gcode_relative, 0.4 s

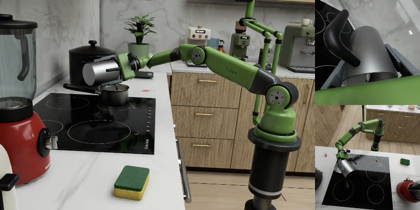R 639 -289 1062, 88 44 -20, 35 -31 88, 91. Camera 411 912 1311, -1 -95 -30, -100 0 5

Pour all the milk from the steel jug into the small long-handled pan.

G91 G1 X-7.2 Y-8.5 Z11.5 A6.2 B-5.5 C-1.0 S78.0
